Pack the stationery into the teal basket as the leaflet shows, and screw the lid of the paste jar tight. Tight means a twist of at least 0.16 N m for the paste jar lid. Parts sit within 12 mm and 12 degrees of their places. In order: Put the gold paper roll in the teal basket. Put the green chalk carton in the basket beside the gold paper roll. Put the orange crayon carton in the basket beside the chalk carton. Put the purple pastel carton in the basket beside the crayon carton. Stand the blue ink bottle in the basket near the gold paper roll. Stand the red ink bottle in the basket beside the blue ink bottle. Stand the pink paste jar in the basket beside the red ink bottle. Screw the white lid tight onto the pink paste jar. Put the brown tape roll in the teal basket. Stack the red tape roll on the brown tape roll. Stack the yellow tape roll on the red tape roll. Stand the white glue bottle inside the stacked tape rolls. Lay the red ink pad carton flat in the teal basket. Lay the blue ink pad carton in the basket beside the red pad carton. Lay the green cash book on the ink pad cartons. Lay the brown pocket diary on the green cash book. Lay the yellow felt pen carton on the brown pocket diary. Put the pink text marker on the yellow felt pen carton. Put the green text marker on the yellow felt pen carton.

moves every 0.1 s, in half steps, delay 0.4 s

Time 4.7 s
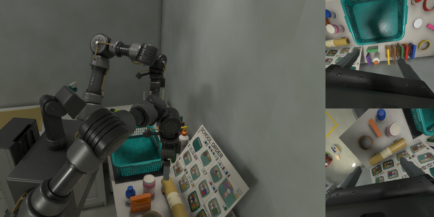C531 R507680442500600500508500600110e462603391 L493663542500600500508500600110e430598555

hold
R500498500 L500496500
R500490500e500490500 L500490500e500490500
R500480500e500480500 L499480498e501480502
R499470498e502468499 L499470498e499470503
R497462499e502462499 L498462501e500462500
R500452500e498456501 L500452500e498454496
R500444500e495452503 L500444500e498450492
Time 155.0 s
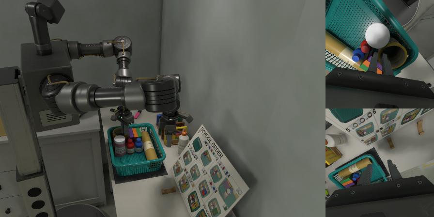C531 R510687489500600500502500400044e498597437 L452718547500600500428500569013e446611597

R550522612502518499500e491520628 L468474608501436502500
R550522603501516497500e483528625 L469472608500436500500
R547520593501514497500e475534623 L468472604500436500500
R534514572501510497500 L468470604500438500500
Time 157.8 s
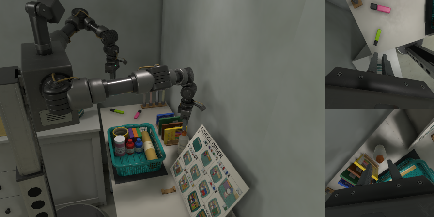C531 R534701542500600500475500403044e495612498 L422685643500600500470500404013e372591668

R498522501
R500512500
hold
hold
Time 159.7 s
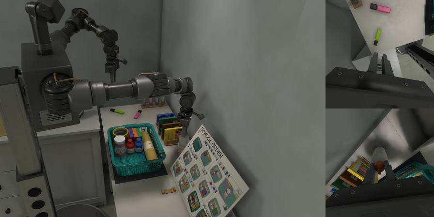C531 R534713542500600500475500403026e495620500 L422685643500600500470500404013e372591668

R465398506500486500500
R437412509500474500500
R410442512500462500500e499430467
R390468513500456500500e496440475
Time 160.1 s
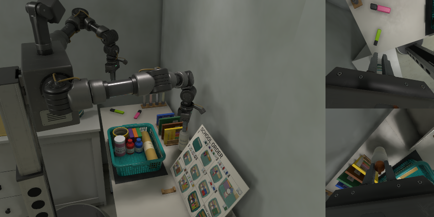C531 R534702542500600500475500403026e495612497 L422685643500600500470500404013e372591668

R382486515499452503500e494458488
R384490519499450503500e493474499
R381492518499450503500e491480509
R378490517500450500500e488478515
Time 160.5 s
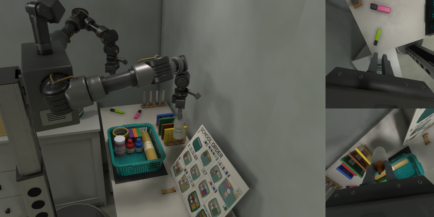C531 R523685544501600500491500400026e496598491 L422685643500600500470500404013e372591668

R378492515501450502500e484480526
R380494516501450502500
R383490517501450502500
R382490515500450500500
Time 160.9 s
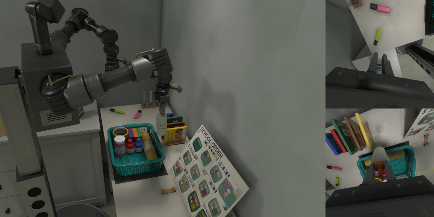C531 R499683547501600500526500403026e494591490 L422685643500600500470500404013e372591668

R384492514498450501500
R386496515498452501500
R397504514501456502500
R411512514501462502500e465502556
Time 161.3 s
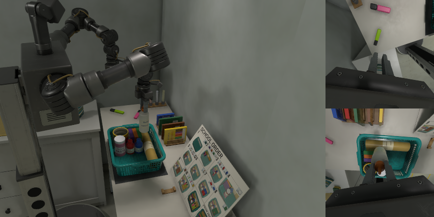C531 R475681550501600501557500418026e491587496 L422685643500600500470500404013e372591668

R441520508500476500500e476508541
R474524502500490500500e488514524
R495518498
hold
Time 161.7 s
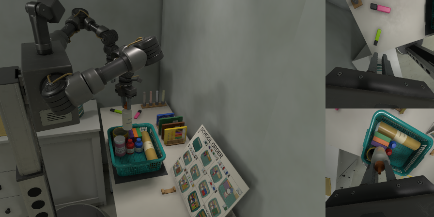C531 R452681553501600500581500442026e484585508 L422685643500600500470500404013e372591668

hold
hold
hold
hold
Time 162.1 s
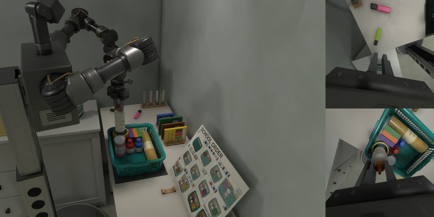C531 R444685554500600500587500451026e481588514 L422685643500600500470500404013e372591668

R499504498
R499514498
R498532496
R499548498
